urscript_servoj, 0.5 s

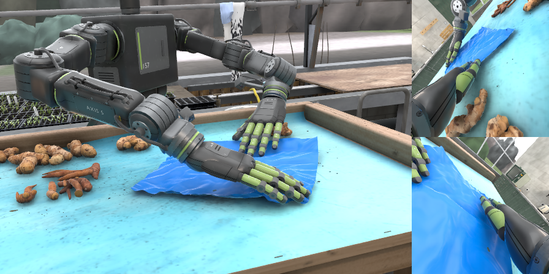R joints 73 64 -84 66 108 -30 -27, 618 -458 867, 24 6 -97, 94 25 24, 30, tips 55 104 74, 26 144 97, 4 153 102, -18 145 97, -40 123 85. L joints 76 -12 -79 37 105 -52 -51, 547 -207 870, 2 -17 -99, -7 98 -17, 30, tips 55 -104 74, 27 -144 97, 4 -154 101, -18 -145 98, -40 -123 85. Torso joints 376. Camera 843 -971 1181, -48 82 -31, 87 49 -5
servoj([1.2775, 1.1233, -1.4677, 1.1536, 1.8835, -0.5200, -0.4633]) # right
rq_move(176) # right
set_thumb([0.055, 0.104, 0.074]) # right
set_index([0.026, 0.144, 0.097]) # right
set_middle([0.004, 0.153, 0.102]) # right
set_ring([-0.018, 0.145, 0.097]) # right
set_little([-0.040, 0.123, 0.085]) # right
servoj([1.3304, -0.2032, -1.3741, 0.6492, 1.8248, -0.9151, -0.8853]) # left
rq_move(175) # left
set_thumb([0.055, -0.104, 0.074]) # left
set_index([0.027, -0.144, 0.097]) # left
set_middle([0.004, -0.154, 0.101]) # left
set_ring([-0.018, -0.145, 0.098]) # left
set_little([-0.040, -0.123, 0.085]) # left
set_torso([0.376])

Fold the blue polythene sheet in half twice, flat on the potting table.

servoj([1.2414, 1.0312, -1.3933, 0.9569, 1.9821, -0.5839, -0.6366]) # right
rq_move(177) # right
set_thumb([0.055, 0.104, 0.075]) # right
set_little([-0.040, 0.123, 0.084]) # right
servoj([1.3415, -0.2302, -1.3853, 0.6058, 1.8189, -0.9407, -0.8838]) # left
rq_move(214) # left
set_thumb([0.055, -0.103, 0.075]) # left
set_middle([0.005, -0.139, 0.115]) # left
set_ring([-0.018, -0.144, 0.097]) # left
set_little([-0.039, -0.122, 0.086]) # left
